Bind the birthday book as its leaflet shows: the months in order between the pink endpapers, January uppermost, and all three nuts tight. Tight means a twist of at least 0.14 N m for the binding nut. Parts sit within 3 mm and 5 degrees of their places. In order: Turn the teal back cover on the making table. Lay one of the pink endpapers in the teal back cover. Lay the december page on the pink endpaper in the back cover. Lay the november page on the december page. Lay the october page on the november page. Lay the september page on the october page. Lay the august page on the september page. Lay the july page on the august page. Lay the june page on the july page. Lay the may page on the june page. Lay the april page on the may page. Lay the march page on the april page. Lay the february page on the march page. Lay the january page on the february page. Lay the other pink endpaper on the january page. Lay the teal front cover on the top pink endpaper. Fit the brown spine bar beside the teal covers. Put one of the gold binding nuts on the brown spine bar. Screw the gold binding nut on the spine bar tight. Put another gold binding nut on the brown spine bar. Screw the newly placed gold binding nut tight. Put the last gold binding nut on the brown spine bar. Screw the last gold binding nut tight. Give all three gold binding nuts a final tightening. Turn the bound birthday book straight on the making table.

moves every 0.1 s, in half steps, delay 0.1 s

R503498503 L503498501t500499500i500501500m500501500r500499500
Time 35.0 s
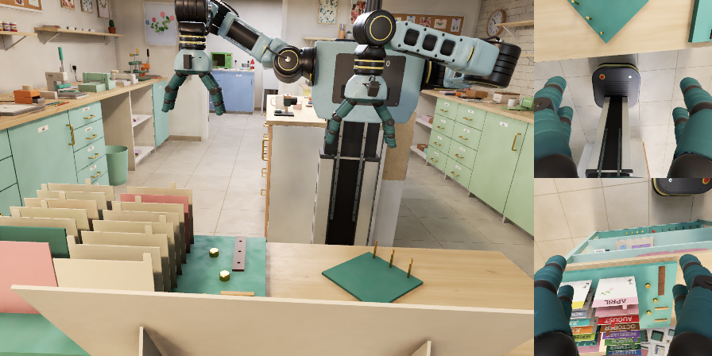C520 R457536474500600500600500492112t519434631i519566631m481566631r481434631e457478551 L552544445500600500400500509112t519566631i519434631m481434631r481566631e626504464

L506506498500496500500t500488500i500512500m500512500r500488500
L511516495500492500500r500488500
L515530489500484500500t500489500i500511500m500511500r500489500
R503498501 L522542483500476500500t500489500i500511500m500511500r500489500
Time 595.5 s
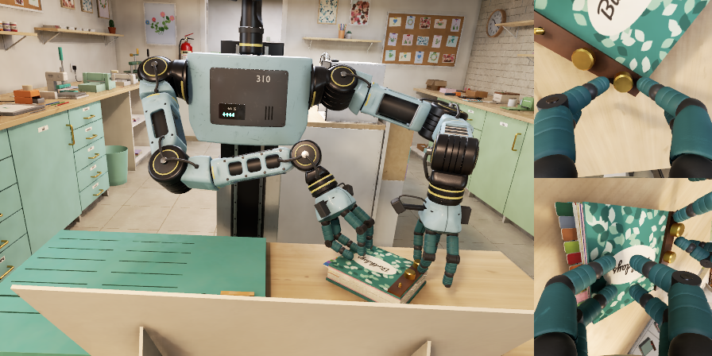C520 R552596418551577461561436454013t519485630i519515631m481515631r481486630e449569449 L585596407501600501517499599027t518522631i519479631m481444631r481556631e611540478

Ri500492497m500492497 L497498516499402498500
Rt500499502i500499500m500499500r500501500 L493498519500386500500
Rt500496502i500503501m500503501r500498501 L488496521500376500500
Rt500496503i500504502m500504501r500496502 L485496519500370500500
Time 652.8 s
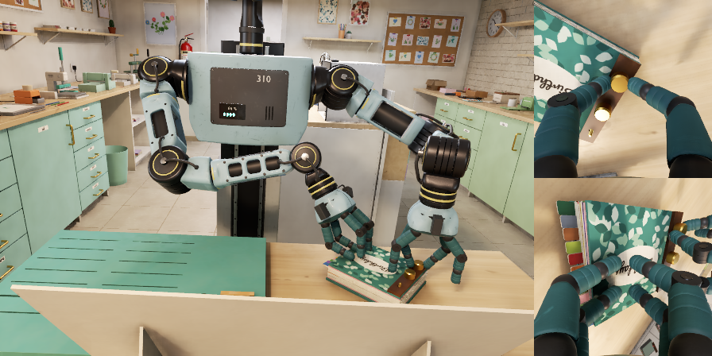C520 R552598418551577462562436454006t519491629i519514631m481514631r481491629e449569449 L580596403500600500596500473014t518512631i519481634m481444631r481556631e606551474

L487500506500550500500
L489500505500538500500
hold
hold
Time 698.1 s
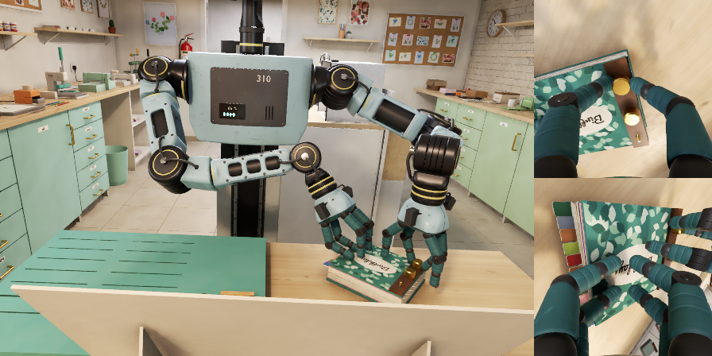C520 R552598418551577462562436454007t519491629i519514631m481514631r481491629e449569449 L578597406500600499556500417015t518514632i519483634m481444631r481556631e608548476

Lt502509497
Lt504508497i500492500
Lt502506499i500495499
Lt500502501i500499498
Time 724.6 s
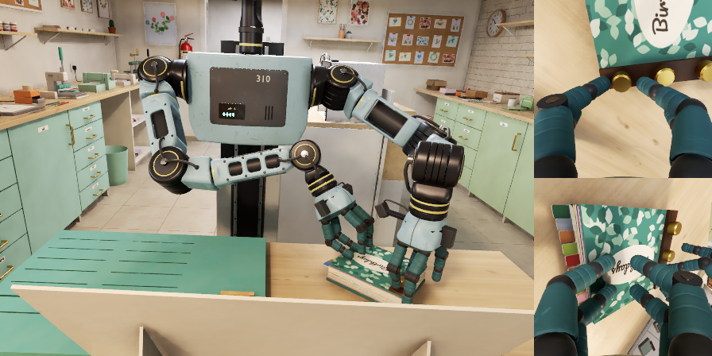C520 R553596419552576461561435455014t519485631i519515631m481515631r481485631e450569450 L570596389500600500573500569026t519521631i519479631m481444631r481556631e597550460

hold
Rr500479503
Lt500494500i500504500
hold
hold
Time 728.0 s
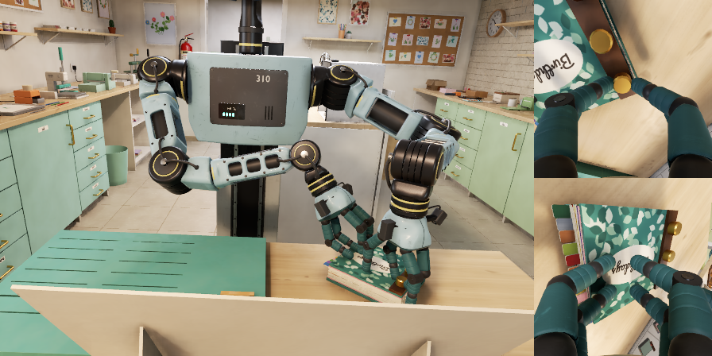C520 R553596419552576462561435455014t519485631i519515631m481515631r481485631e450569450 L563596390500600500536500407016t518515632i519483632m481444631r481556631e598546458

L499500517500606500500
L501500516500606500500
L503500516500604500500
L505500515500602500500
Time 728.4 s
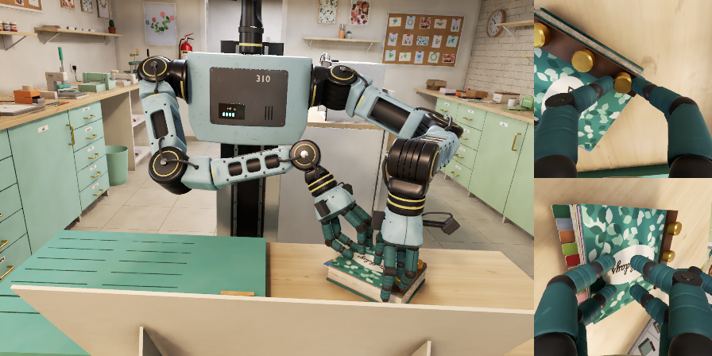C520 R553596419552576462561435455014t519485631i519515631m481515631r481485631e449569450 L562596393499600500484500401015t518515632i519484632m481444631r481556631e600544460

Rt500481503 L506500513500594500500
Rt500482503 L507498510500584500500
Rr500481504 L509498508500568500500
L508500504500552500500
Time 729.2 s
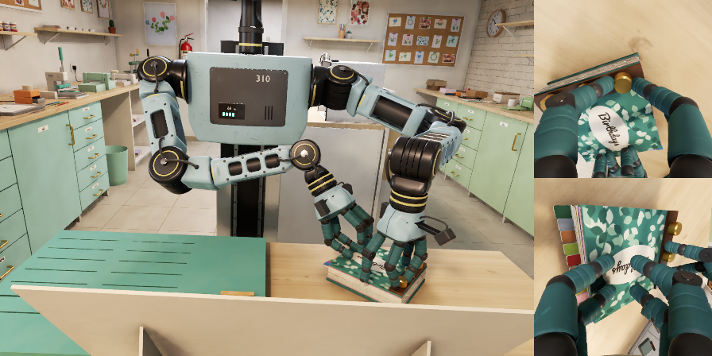C520 R552596419552576462561436455015t519484631i519515631m481515631r481484631e450569450 L564596396500600501415500448015t518515632i519484632m481444631r481556631e603542462

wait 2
Rr500482503
Rt499484503 Lt500506499i500496499
Lt500505498i500497499
Li500497499
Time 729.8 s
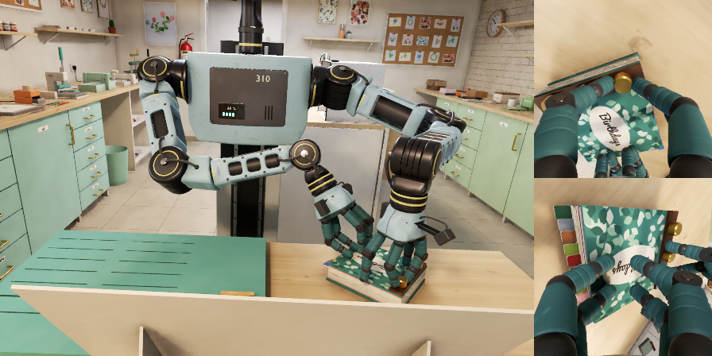C520 R552596419552577462562436454014t519484631i519515631m481515631r481484631e450569450 L564596396499600501414500449017t518517631i519483632m481444631r481556631e603542462

Rr500482504 Lt500505500i500496500
Lt500502501i500497500
Lt501501501
hold
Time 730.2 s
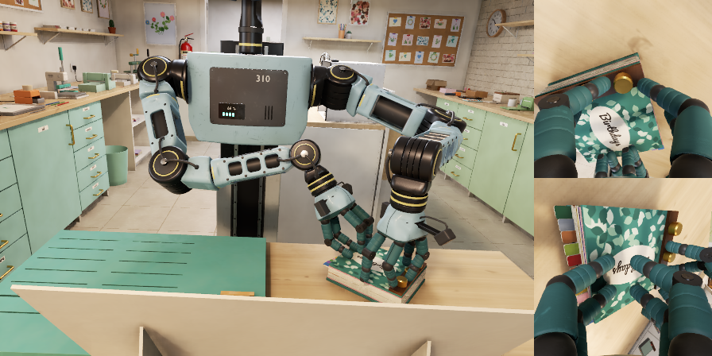C520 R552596419552577462562436454014t519484631i519515631m481515631r481485631e450569450 L564596396500600501414500449028t518523631i519479631m481444631r481556631e603542462

Lt501499500
Lt500499500
Rt499484503
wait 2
Rt499485503 L497500499500484500500
Rr500482504 L495498497500466500500
L492498494500442500500
L491498490500424500500i500501500
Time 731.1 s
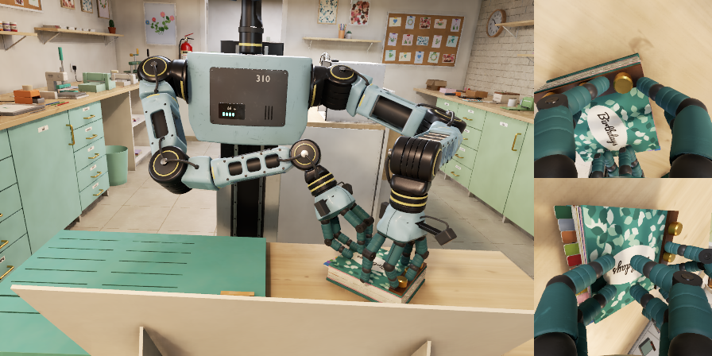C520 R552596419552577462562436454014t519485631i519515631m481515631r481485631e450569450 L564596396499600501416500445027t518521631i519478631m481444631r481556631e602543462

L490500487500404500500
L491500484500388500500
L492500482500378500500
L496500480500374500500
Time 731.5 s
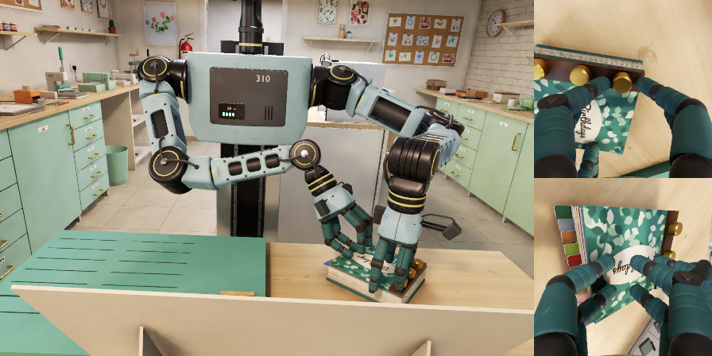C520 R552596419552577462562436454014t519485631i519515631m481515631r481485631e450569450 L562596394499600500456500410026t518521631i519479631m481444631r481556631e601544460

L500498479500374500500
L504498480500374500500
L507500481500374500500
L511502482500372500500
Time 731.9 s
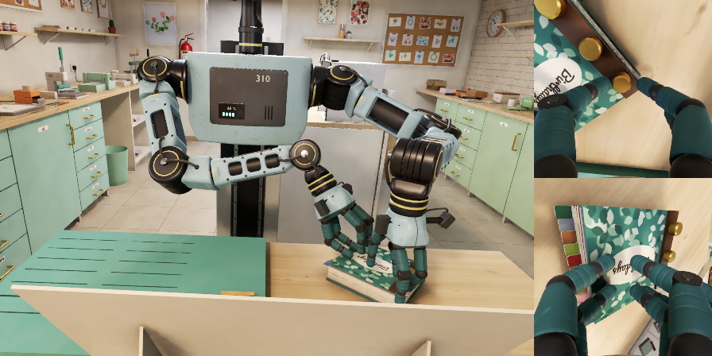C520 R552596419552577462562436454014t519485631i519515631m481515631r481485631e450569450 L563595390499600500526500404026t518521631i519479631m481444631r481556631e598546458

L514502485499372498500
L515500489499372498500
Rt500485504 L517500493500372500500
L518502497500372500500
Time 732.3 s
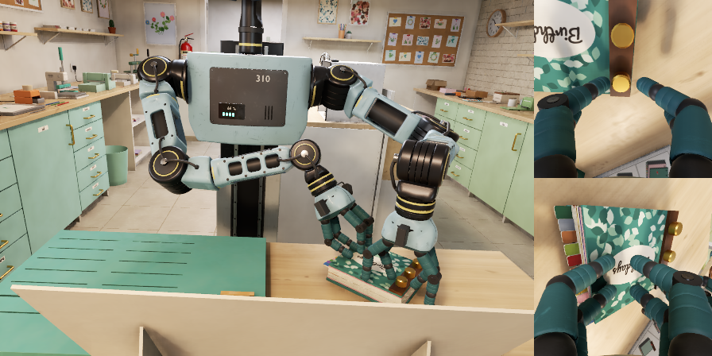C520 R552596419552577462562436454014t519485631i519515631m481515631r481485631e450569450 L565596388500600499584500446026t518521631i519479631m481444631r481556631e597547457

Rt500486504 L518502498500374500500
L519500500500376500500
L518502503500386500500
L516502505500398500500
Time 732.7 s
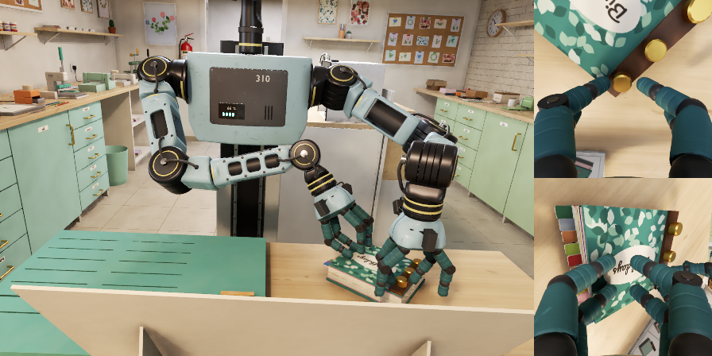C520 R552596419552577462562436454014t519485631i519515631m481515631r481485631e449569450 L568596388500600499599500516026t518521631i519479631m481444631r481556631e597549458

L513502507500418500500
Rt500485503 L508500506500436500500
L504500505500460500500
hold
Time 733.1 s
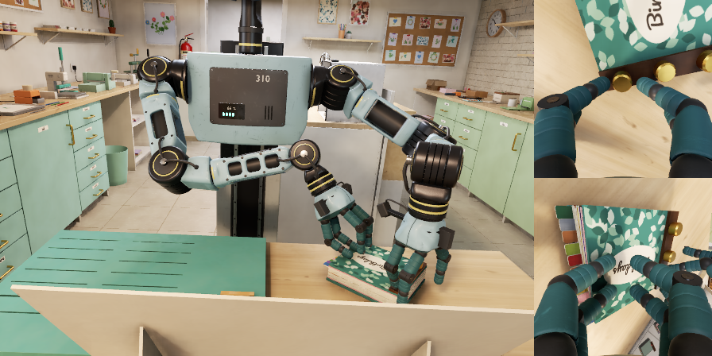C520 R552596419552577462562436454014t519485631i519515631m481515631r481485631e449569450 L570596389501600499578500563026t518521631i519479631m481444631r481556631e597550459

hold
L500502500
hold
Rr500482503
hold
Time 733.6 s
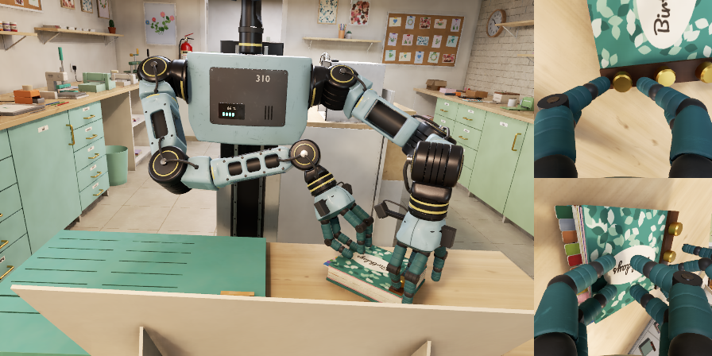C520 R552596419552577462562436454014t519485631i519515631m481515631r481485631e449569450 L570596389501600499572500569026t518521631i519479631m481444631r481556631e597550460

Rt499485502 Lt500494500i500505500
hold
hold
Li500503500
Lt500498500i500505499
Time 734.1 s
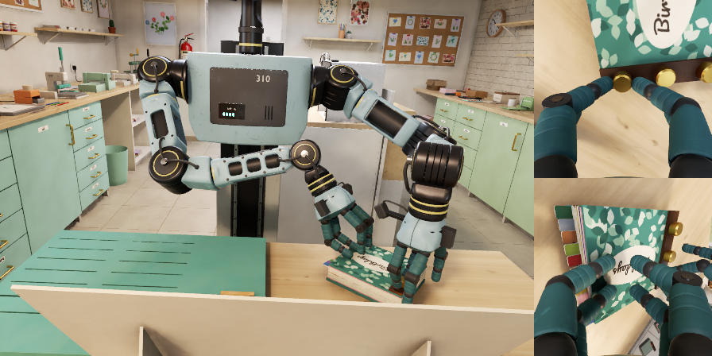C520 R552596419551577462562436454014t518485630i519515631m481515631r481485631e450569450 L570596389501600499572500569016t518516631i519483632m481444631r481556631e597550460

Li500506499
Lt500497500i500507498
Rt500485504r500481504
Lt501496499
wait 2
L497500499500512500500
L495500497500528500500
L492500496500548500500
L490500495500562500500
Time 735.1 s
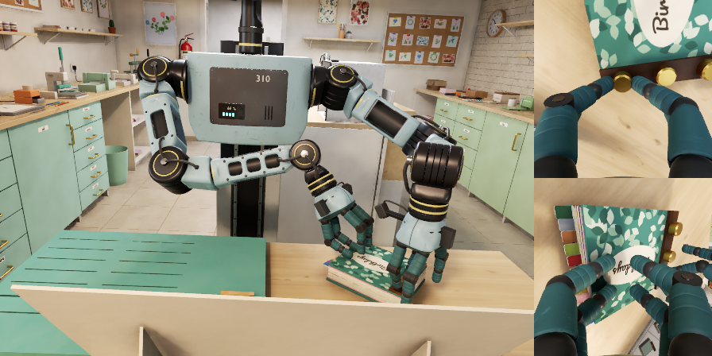C520 R552596419552577462562436454014t519485631i519515631m481515631r481485631e450569450 L570596389501600499576500565015t519515632i519484632m481444631r481556631e597550459

L488498495500578500500
L484498497500592500500
L483498499500600500500
Rt500486504 L483498499500604500500
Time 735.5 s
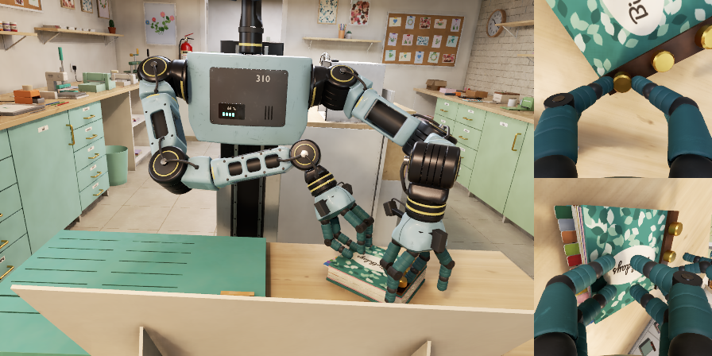C520 R552596419552577462562436454014t519485631i519515631m481515631r481485631e450569450 L568596388500600499596500529015t519515632i519484632m481444631r481556631e597549458

Rr500481504 L484498501500604500500
L482500503500604500500
L483498507500604500500
L486498509500604500500
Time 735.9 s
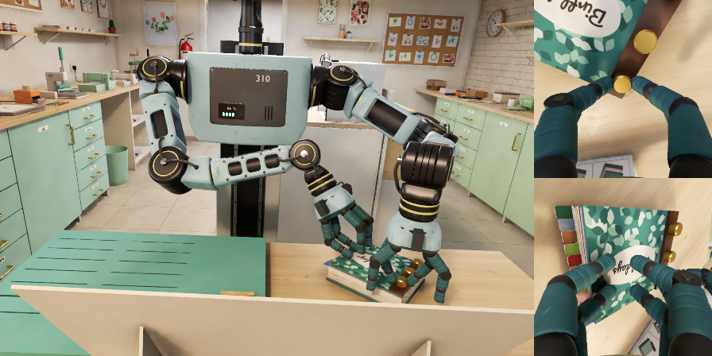C520 R552596419552577462562436454014t519485631i519515631m481515631r481485631e449569450 L566596388500600499596500470015t520515632i519484632m481444631r481556631e597548457

L488498510500604500500
L489498512500604500500
L492498513500604500500
L492500515500604500500
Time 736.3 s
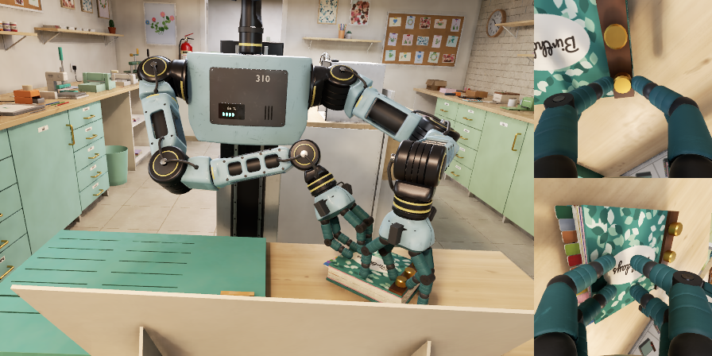C520 R552596419552577462562436454014t519485631i519515631m481515631r481485631e449569450 L564596389500600499568500427015t520515632i519484632m481444631r481556631e597547458

L495500516500604500500
L497500516500606500500
Rr500481504 L501500516500606500500
L503500516500606500500
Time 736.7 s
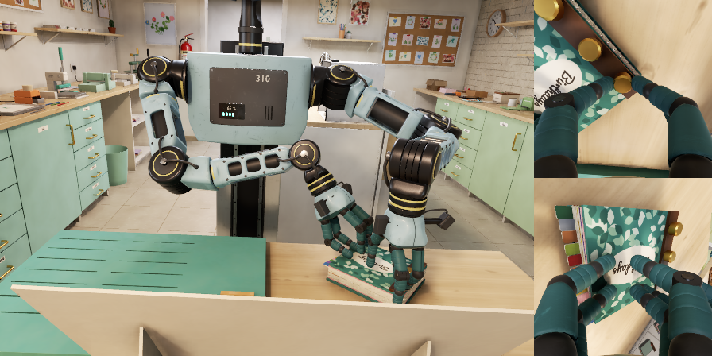C520 R552596419552577462562436455014t519485631i519515631m481515631r481485631e449569450 L562596391499600499515499401015t520515632i519484632m481444631r481556631e599545459

L507500515500604500500
L506500513500602500500
L508500512500594500500
L509500510500582500500
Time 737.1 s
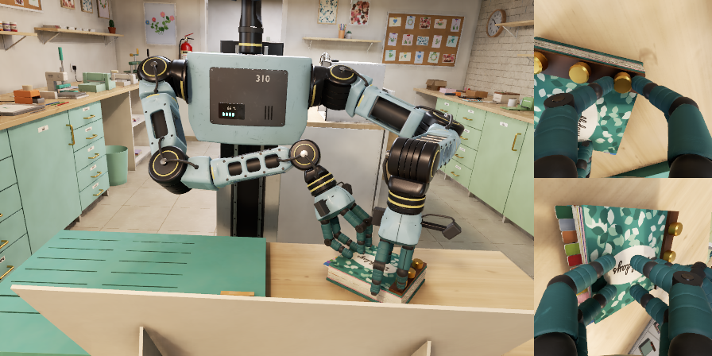C520 R552596419552577462562436455014t519485631i519515631m481515631r481485631e449569450 L562596394499600500449499414015t520515632i519484632m481444631r481556631e601544461

L506500506500568500500
L506500505500552500500
Rt500485503 L503500503500534500500
hold
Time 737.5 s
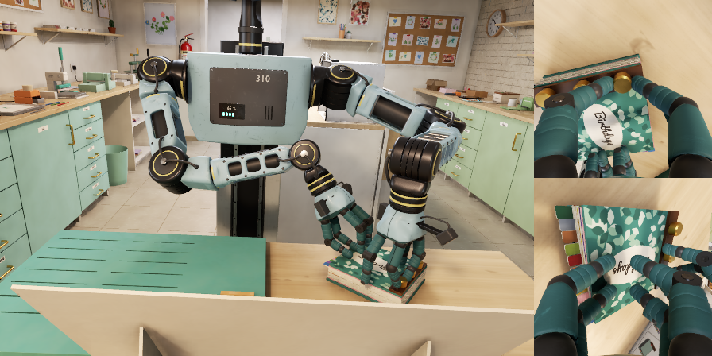C520 R552596419552577462562436455014t519485631i519515631m481515631r481485631e449569450 L564596396499600500418499442015t520515632i519484632m481444631r481556631e602543462

L500500500
hold
Rr500481504
Rr500481505
Lt500506499i500496499
Lt500505498i500497499
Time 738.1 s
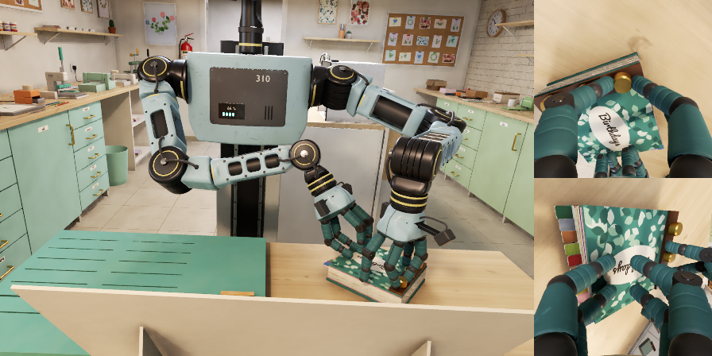C520 R552596419552577462562436454014t519485631i519515631m481515631r481485631e450569450 L564596396499600500414499449015t520515632i519484632m481444631r481556631e603542462

Li500497499
Rr500481504 Lt500505500i500496500
Lt500503501i500498500
Lt499501501
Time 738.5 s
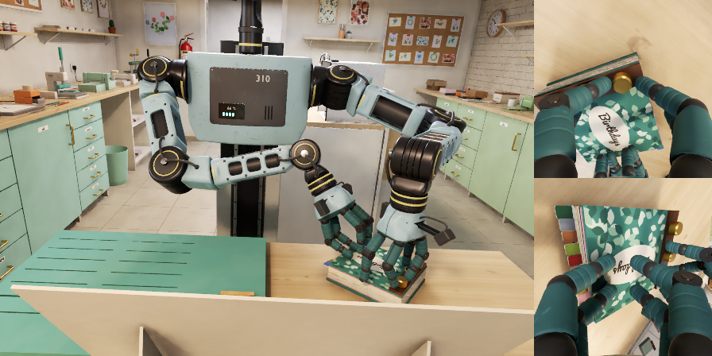C520 R552596419551577461562436454014t519485631i519515631m481515631r481485632e450569450 L564596396499600500414499449025t519521630i519480631m481444631r481556631e603542462

hold
hold
Lt500499500
Rr500480503
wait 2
L497500499500484500500
L495500497500464500500
Rt500485502 L494498494500442500500
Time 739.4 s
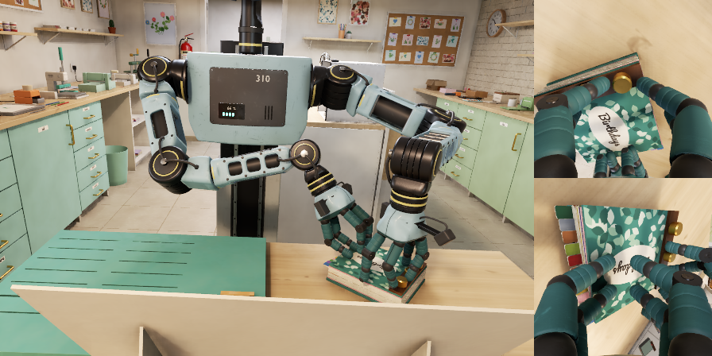C520 R552596419552577462562436454014t519485631i519515631m481515631r481485631e450569450 L564596396499600500415499447026t519521631i519479631m481444631r481556631e603542462

L493498492500424500500
L492498488500404500500
Rt500486503 L491498484500390500500
L492498482500380500500
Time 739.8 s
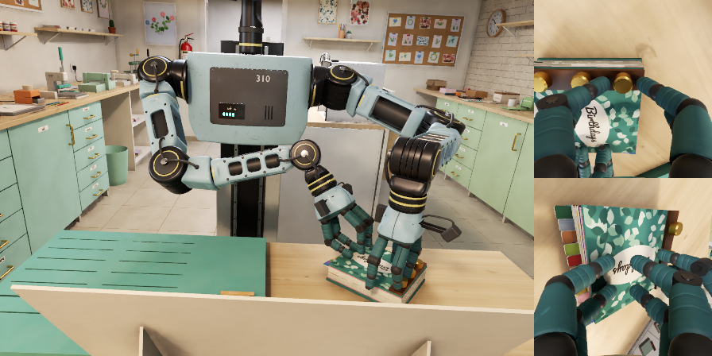C520 R552596419551577461562436454014t519485630i519515631m481515631r481485631e450569450 L563596395499600500442499418026t519521631i519479631m481444631r481556631e601543461

L494500481502374499500
L498500480500372500500
Rt500486504 L502500480500372500500
L505500484500374500500
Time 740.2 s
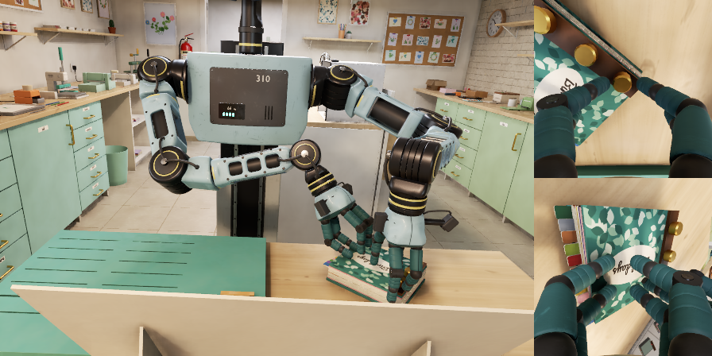C520 R552596419551577461562436454014t519485630i519515631m481515631r481485631e450569450 L562596391499600500509500400026t519521631i519479631m481444631r481556631e599545459

L510500484500374500500
L512502486500372500500
L515502487500372500500
L518502490500372500500
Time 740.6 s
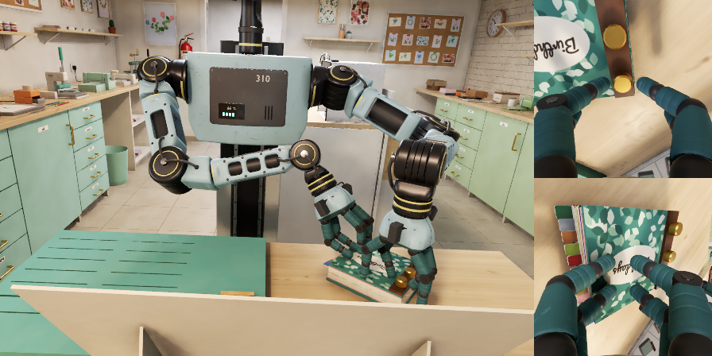C520 R552596419552577462562436454014t519485631i519515631m481515631r481485631e450569450 L564596389499600499573500432026t519521631i519479631m481444631r481556631e597547457

L519502494502372499500
Rt500486504 L520500498502372499500
L519500500500376500500
L516500505499386498500
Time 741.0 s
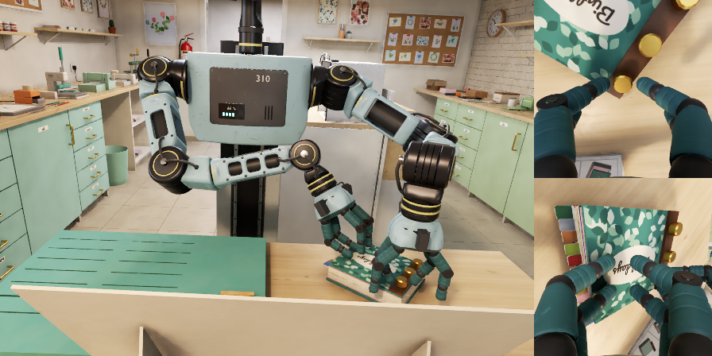C520 R552596419552577462562436454014t519485631i519515631m481515631r481485631e449569450 L567596388500600499600500498026t519521631i519479631m481444631r481556631e596549457

L515502508500400500500
L511500507500418500500
L508500506500436500500
L503500503500460500500
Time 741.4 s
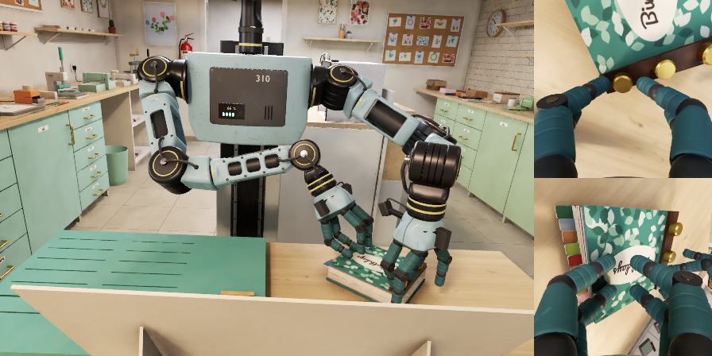C520 R552596419552577462562436455014t519485631i519515631m481515631r481485631e449569450 L569596389501600499583500556026t519521631i519479631m481444631r481556631e597550459

L503500501500480500500
Rt500486503
hold
hold
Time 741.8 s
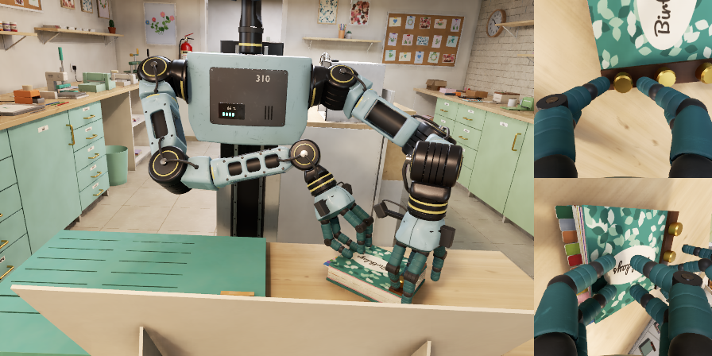C520 R552596419552577462562436454014t519485631i519515631m481515631r481485631e449569450 L570596389501600500572500569026t519521631i519479631m481444631r481556631e597550460

Lt500494500i500504500
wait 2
Li500503500
Lt500498500i500504500
Lt499497500
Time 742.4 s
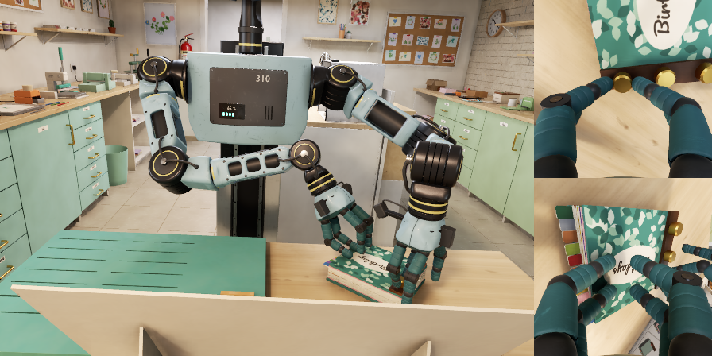C520 R552596419552577462562436454014t519485631i519515631m481515631r481485631e449569450 L570596389501600500572500569018t519516631i519482631m481444631r481556631e597550460

Lt499496500i500503500
Li500504500
Lt500495499i500505500
Lt501495498i500506499
Lt501495497i500507498
hold
Rr500481504
hold
L497500499500506500500
Rt500485502 L497500497500520500500
L494500495500538500500
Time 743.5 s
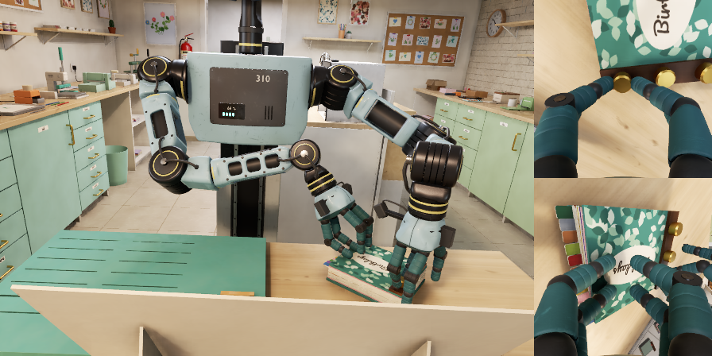C520 R552596419552577462562436454014t519485631i519515631m481515631r481485631e449569450 L570596389501600500573500569016t519515631i519483632m481444631r481556631e597550460

L492500494500554500500
Rt500486503 L489500493500570500500
L487500493500584500500
L484502495500596500500
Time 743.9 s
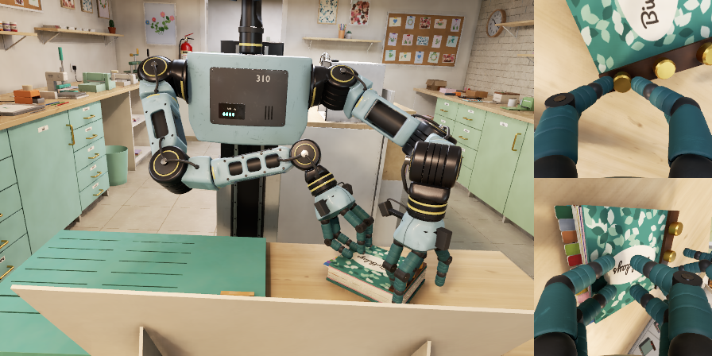C520 R552596419551577461562436454014t519485631i519515631m481515631r481485631e450569450 L569596388501600499588500547016t519515631i519483632m481444631r481556631e597550459

L484502497500602500500
L483500499500604500500
L484500501500604500500
L483500505500604500500
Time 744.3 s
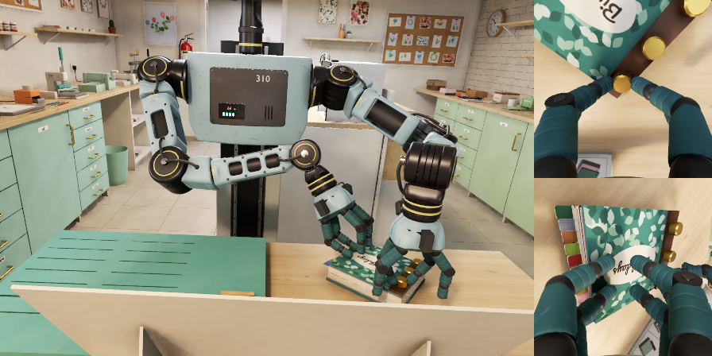C520 R552596419551577461562436454014t519485631i519515631m481515631r481485631e450569450 L567596387500600499600500500015t519515631i519483632m481444631r481556631e596548457

Rt500486504 L483500507500604500500t499501501i500501499
L484498509500604500500
L487498510500604500500t498501501i500500499
L489500512500604500500
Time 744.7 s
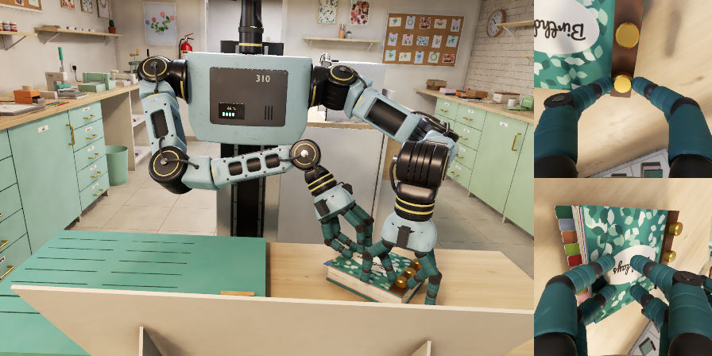C520 R552596419551577462562436454014t519485631i519515631m481515631r481485631e450569450 L564596388500600499578500437017t518516631i519483632m481444631r481556631e597547457

L492500515500604500500t500498500i500503498
L495500516500606500500i500505498
L497500516500604500500t501498499i500506498
Rt500487504r500481505 L498500515500604500500t502498498i500507498
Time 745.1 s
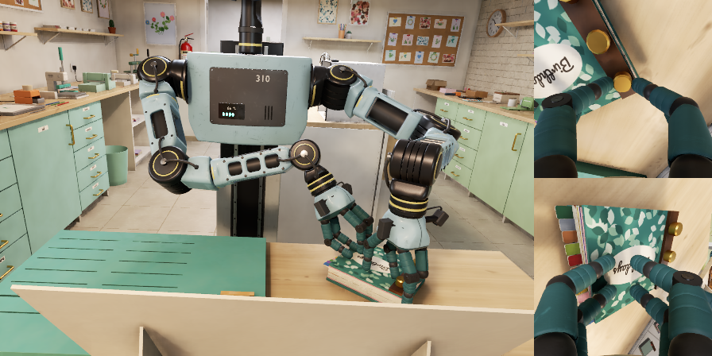C520 R552596419552577462562436454014t519485631i519515631m481515631r481485631e449569450 L562596390499600499529500404017t518516632i519483631m481444631r481556631e598546458

L501502516500604500500t502497497
L503500516500606500500i500506499
Rr500480504 L507500515500604500500t500496498i500505499
Rt500486503 L509500514500600500500t499496499
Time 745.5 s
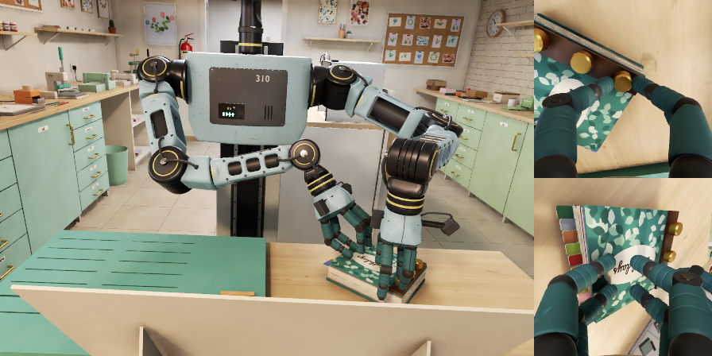C520 R552596419552577462562436454014t519485632i519515631m481515631r481486632e449569450 L562596393499600500470499405016t520516630i519483631m481444631r481556631e600544460

L510500512500590500500t498496501
Rr500480503 L509500508500576500500
L508502506502560499500
L506502505502542499500
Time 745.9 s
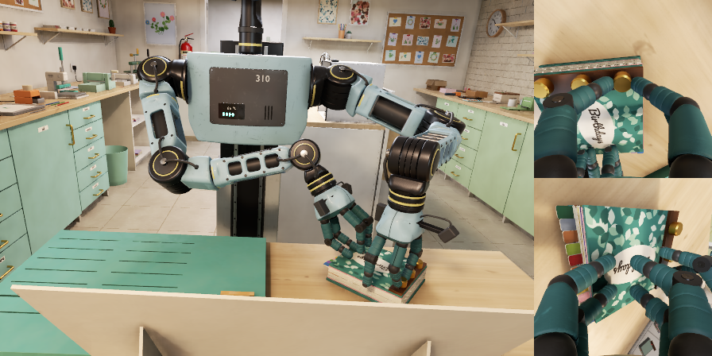C520 R552596419552577462562436454014t519485632i519515631m481515631r481485632e449569450 L563596395499600500425499433016t518515631i519483632m481444631r481556631e602543461

hold
Rt500486502 L503500501500510500500
hold
Rr500479503
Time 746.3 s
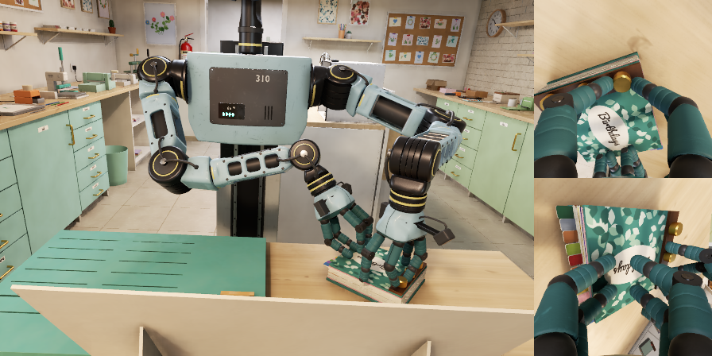C520 R552596419552577462562436454014t519485631i519515631m481515631r481485631e449569450 L564596396500600501414500448016t518515632i519483632m481444631r481556631e602542462

hold
Rt500486503
hold
Lt500506499i500495500
Lt500505498i500496500
hold
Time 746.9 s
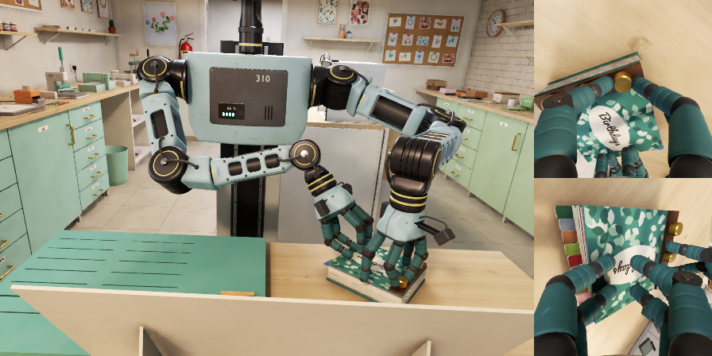C520 R552596419551577462562436454014t519485631i519515631m481515631r481485631e450569450 L564596396500600500414500449020t518518631i519482632m481444631r481556631e603542462

Lt500505500i500498500
Lt500502501
hold
Rt500486504
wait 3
L497500499500484500500
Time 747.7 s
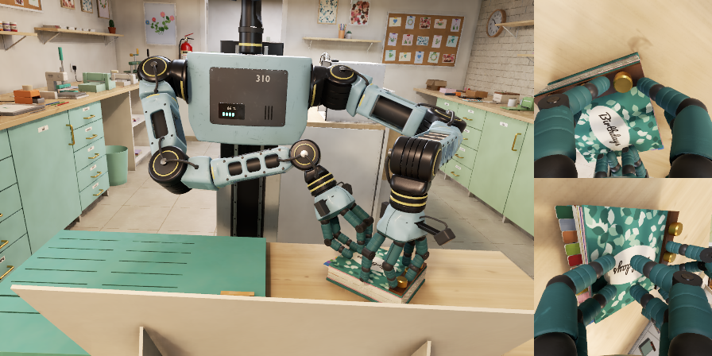C520 R552596419552577462562436455014t519485631i519515631m481515631r481485631e449569450 L564596396500600500414500449027t518522631i519479632m481444631r481556631e603542462

L494500495500466500500
L494500494500442500500
L491500492500424500500
L492500488500404500500
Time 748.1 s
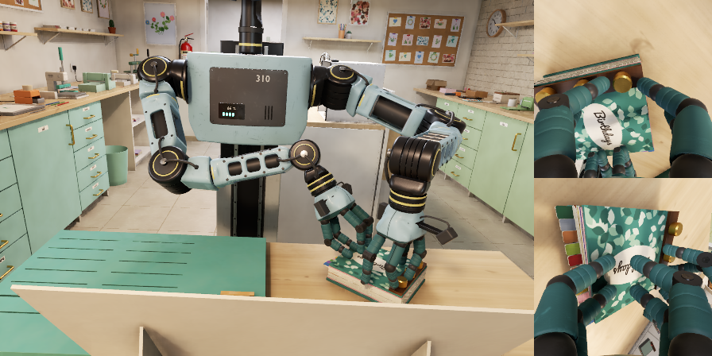C520 R552596419552577462562436455014t519485631i519515631m481515631r481485631e449569450 L563596395499600500423500436027t518522631i519479632m481444631r481556631e602543461

L491500484500390500500
L492498482500380500500
L496498480500374500500
L500500479500372500500
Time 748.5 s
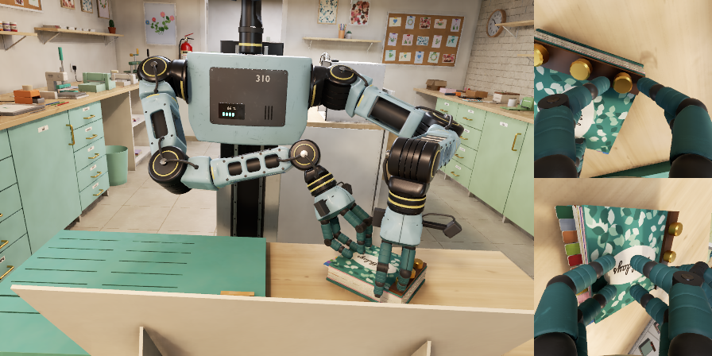C520 R552596419552577462562436455014t519485631i519515631m481515631r481485631e449569450 L562596393499600500472500404027t518522631i519479632m481444631r481556631e600544460

L504500480500372500500
L507500481500372500500
L509500482500372500500
L514502485499374498500
